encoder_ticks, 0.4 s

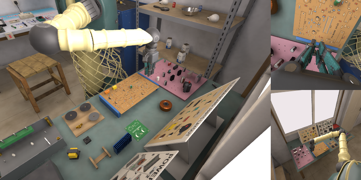R joints 117 80 56 126 89 81 -13, 550 -424 92, 1 1 -100, -84 54 0, 12. Torso joints 587. Base. Camera 644 -1177 629, -18 71 -68, 97 24 0
3380,2963,2681,3480,3061,2967,1899,12,587,0,0,2048

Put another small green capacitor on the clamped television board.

3434,3072,2662,3468,3043,3032,1794,7,580,0,0,2048
